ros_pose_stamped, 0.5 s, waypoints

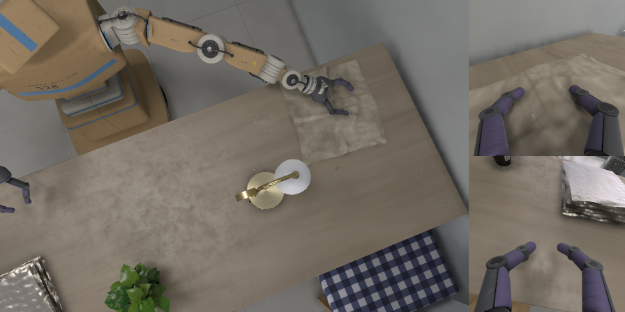R 504 -214 870, 67 2 -74, 17 -98 12, 34, tips 0 -26 146, 0 25 147. L 546 897 761, 54 77 -35, 82 -57 0, 74, tips 0 45 146, 0 -45 147. Camera 772 382 1937, -16 6 -99, 36 93 0
right_pose: {position: {x: 0.5044, y: -0.2137, z: 0.8699}, orientation: {x: 0.929, y: 0.099, z: 0.357, w: 0.025}}
right_gripper: {position: 0.0342}
right_thumb: {thumb_x: 0.0000, thumb_y: -0.0261, thumb_z: 0.1461}
right_index: {index_x: 0.0000, index_y: 0.0247, index_z: 0.1466}
left_pose: {position: {x: 0.5464, y: 0.8969, z: 0.7612}, orientation: {x: -0.728, y: -0.378, z: -0.507, w: 0.264}}
left_gripper: {position: 0.0738}
left_thumb: {thumb_x: 0.0000, thumb_y: 0.0453, thumb_z: 0.1462}
left_index: {index_x: 0.0000, index_y: -0.0451, index_z: 0.1466}

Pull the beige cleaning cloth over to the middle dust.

right_pose: {position: {x: 0.5041, y: -0.2137, z: 0.8700}, orientation: {x: 0.929, y: 0.099, z: 0.357, w: 0.024}}
right_gripper: {position: 0.0343}
right_index: {index_x: 0.0000, index_y: 0.0248, index_z: 0.1465}
left_pose: {position: {x: 0.5291, y: 0.8688, z: 0.8066}, orientation: {x: -0.748, y: -0.389, z: -0.477, w: 0.249}}
left_gripper: {position: 0.0743}
left_thumb: {thumb_x: 0.0000, thumb_y: 0.0458, thumb_z: 0.1467}
left_index: {index_x: 0.0000, index_y: -0.0457, index_z: 0.1466}
